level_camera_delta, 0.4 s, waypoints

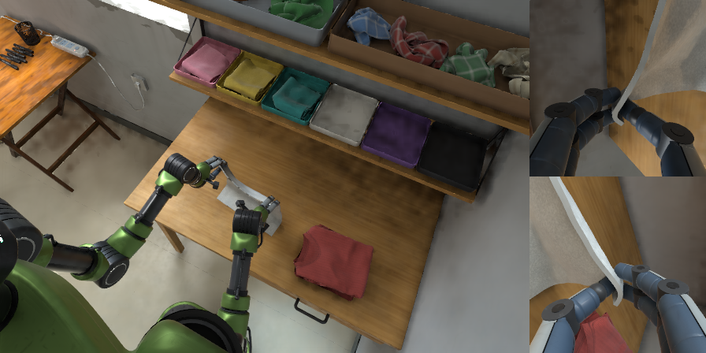R 39 1062 508, 48 50 72, 43 -85 30, 0, tips 0 -7 146, 12 5 148, -12 5 147. L -146 1060 663, 55 51 66, -32 86 -39, 0, tips 0 6 146, 12 -5 146, -12 -4 146. Base. Camera 2017, 1 86 50, 100 -1 0

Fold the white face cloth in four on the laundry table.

R520530530497500503500t500517492i500485493m500488494 L520530530504500496500t500483491i500513494m500512494 B500500500
